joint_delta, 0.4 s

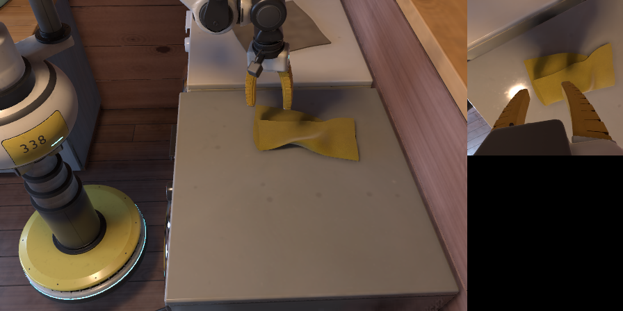R joints -43 48 136 0 85 -77, 498 441 935, 6 7 -100, 86 50 9, 69. Torso joints 194. Camera 920 -152 1599, -43 47 -77, 73 68 1

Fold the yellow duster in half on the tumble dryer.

R504470537501504334499
